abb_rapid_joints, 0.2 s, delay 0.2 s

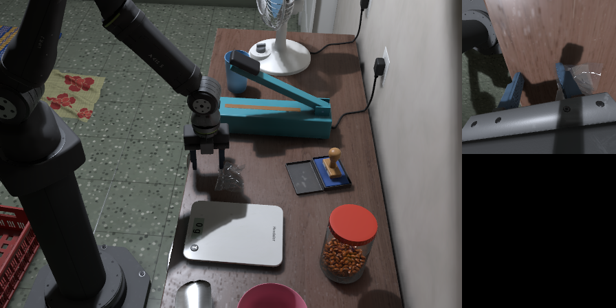R joints -43 37 101 0 41 80, 369 323 833, 1 0 -100, 60 80 1, 58. Camera 1104 -221 1759, -55 46 -70, 64 77 0
MoveAbsJ [-42.8,37.1,101.0,-0.1,41.5,79.9], vmax, fine, tool0;
g_MoveTo 58.2;

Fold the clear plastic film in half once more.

MoveAbsJ [-42.9,37.8,100.4,0.0,41.9,79.9], vmax, fine, tool0;
g_MoveTo 58.5;
